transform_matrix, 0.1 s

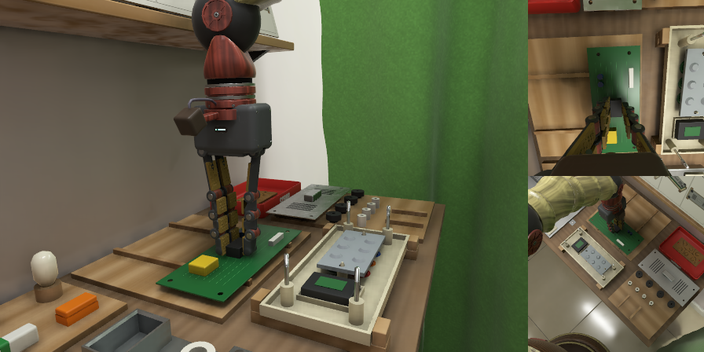R 661 -232 861, 0 0 -100, -79 61 0, 21. Camera 705 248 1056, -16 -96 -22, -98 18 -3
matrix: -0.610 -0.792 -0.004 0.661 -0.792 0.610 0.000 -0.232 0.003 0.004 -1.000 0.861; gripper: 0.021

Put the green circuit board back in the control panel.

matrix: -0.610 -0.792 -0.004 0.661 -0.792 0.610 0.000 -0.232 0.003 0.003 -1.000 0.864; gripper: 0.011
